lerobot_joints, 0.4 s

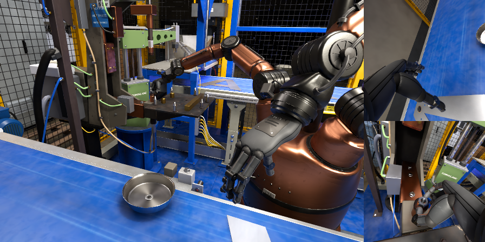R joints 100 46 64 83 -93 24 88, 384 -721 119, 49 8 -87, 17 -98 0, 16, tips 14 19 91, 15 58 92, 5 38 54, -8 35 48. L joints -17 8 -22 115 -42 21 31, 499 256 239, 0 0 -100, -99 -12 0, 81, tips 13 10 103, 18 -89 104, 3 -89 105, -11 -90 102. Torso joints 8. Camera 724 482 463, -37 -84 -38, -92 40 2
{"right_j1.pos": 100.3, "right_j2.pos": 45.8, "right_j3.pos": 63.6, "right_j4.pos": 83.4, "right_j5.pos": -93.2, "right_j6.pos": 24.3, "right_j7.pos": 88.0, "right_grip.pos": 20, "right_thumb_x.pos": 14.1, "right_thumb_y.pos": 18.8, "right_thumb_z.pos": 90.5, "right_index_x.pos": 14.5, "right_index_y.pos": 57.7, "right_index_z.pos": 91.6, "right_middle_x.pos": 5.2, "right_middle_y.pos": 37.5, "right_middle_z.pos": 54.2, "right_ring_x.pos": -8.5, "right_ring_y.pos": 35.0, "right_ring_z.pos": 47.9, "left_j1.pos": -16.7, "left_j2.pos": 8.3, "left_j3.pos": -22.2, "left_j4.pos": 115.3, "left_j5.pos": -42.2, "left_j6.pos": 21.1, "left_j7.pos": 30.7, "left_grip.pos": 100, "left_thumb_x.pos": 12.6, "left_thumb_y.pos": 10.3, "left_thumb_z.pos": 103.3, "left_index_x.pos": 17.7, "left_index_y.pos": -89.0, "left_index_z.pos": 104.3, "left_middle_x.pos": 3.4, "left_middle_y.pos": -89.5, "left_middle_z.pos": 105.3, "left_ring_x.pos": -10.6, "left_ring_y.pos": -90.1, "left_ring_z.pos": 102.1, "t1.pos": 8.2}

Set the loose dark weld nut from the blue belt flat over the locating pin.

{"right_j1.pos": 101.0, "right_j2.pos": 46.4, "right_j3.pos": 65.5, "right_j4.pos": 83.2, "right_j5.pos": -93.2, "right_j6.pos": 25.6, "right_j7.pos": 87.0, "right_grip.pos": 26, "right_thumb_x.pos": 13.3, "right_thumb_y.pos": 16.2, "right_thumb_z.pos": 90.5, "right_index_x.pos": 13.4, "right_index_y.pos": 62.4, "right_index_z.pos": 91.7, "right_middle_x.pos": 5.2, "right_middle_y.pos": 36.9, "right_middle_z.pos": 62.0, "right_ring_x.pos": -8.5, "right_ring_y.pos": 34.1, "right_ring_z.pos": 54.9, "left_j1.pos": -16.7, "left_j2.pos": 8.4, "left_j3.pos": -22.2, "left_j4.pos": 115.4, "left_j5.pos": -42.3, "left_j6.pos": 20.9, "left_j7.pos": 30.9, "left_grip.pos": 100, "left_thumb_x.pos": 12.6, "left_thumb_y.pos": 10.3, "left_thumb_z.pos": 103.3, "left_index_x.pos": 17.7, "left_index_y.pos": -89.0, "left_index_z.pos": 104.3, "left_middle_x.pos": 3.4, "left_middle_y.pos": -89.5, "left_middle_z.pos": 105.3, "left_ring_x.pos": -10.6, "left_ring_y.pos": -90.1, "left_ring_z.pos": 102.1, "t1.pos": 9.1}
